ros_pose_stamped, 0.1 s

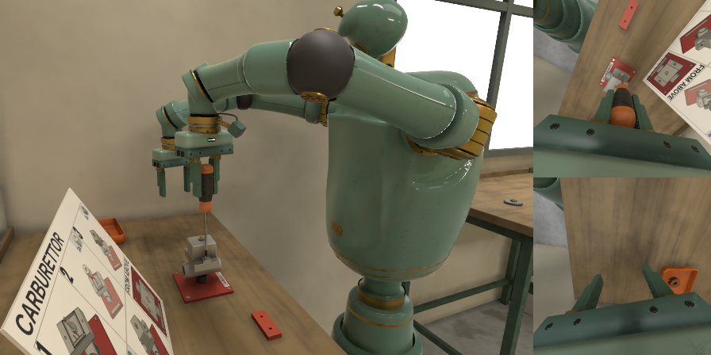R 536 -260 158, 0 0 -100, 86 51 0, 70. L 480 45 240, 0 0 -100, 89 46 0, 29. Base. Camera 554 780 444, -26 -94 -23, -96 26 3
right_pose: {position: {x: 0.5359, y: -0.2597, z: 0.1578}, orientation: {x: -0.497, y: -0.868, z: -0.001, w: 0.000}}
right_gripper: {position: 0.0698}
left_pose: {position: {x: 0.4804, y: 0.0453, z: 0.2401}, orientation: {x: 0.521, y: 0.853, z: 0.001, w: 0.001}}
left_gripper: {position: 0.0289}
base: {forward: 0.0000, left: 0.0000, turn_left: 0.000}

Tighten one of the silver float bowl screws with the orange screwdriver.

right_pose: {position: {x: 0.5361, y: -0.2597, z: 0.1579}, orientation: {x: -0.497, y: -0.868, z: -0.001, w: 0.000}}
left_pose: {position: {x: 0.4800, y: 0.0455, z: 0.2406}, orientation: {x: 0.304, y: 0.953, z: 0.001, w: 0.000}}
left_gripper: {position: 0.0000}
